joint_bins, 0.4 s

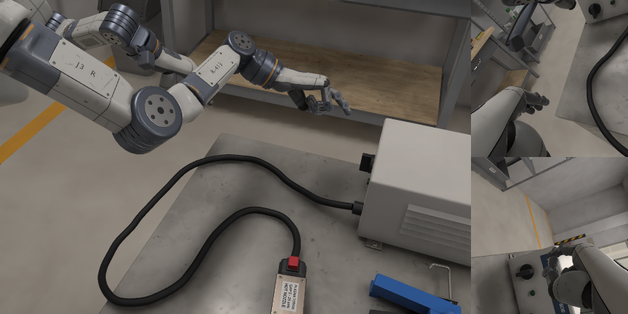R joints 44 19 -54 73 -15 -75 47, 600 -201 146, 20 -53 -83, 95 -9 29, 0, tips 32 78 94, 29 110 121, 5 40 64, -10 38 59, -22 38 54. L joints 21 14 -56 116 -5 -96 56, 384 1 127, 0 0 -100, -100 0 0, 96, tips 15 12 123, 21 -106 124, 4 -106 125, -13 -107 122, -28 -104 102. Torso joints 674. Camera 141 -817 693, 31 70 -64, 91 -41 0

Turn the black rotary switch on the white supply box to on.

129 129 128 130 129 126 127 0 128 128 128 128 128 128 128 128 128 128 128 128 128 128 128 129 128 128 129 129 126 128 255 128 128 128 128 128 128 128 128 128 128 128 128 128 128 128 100
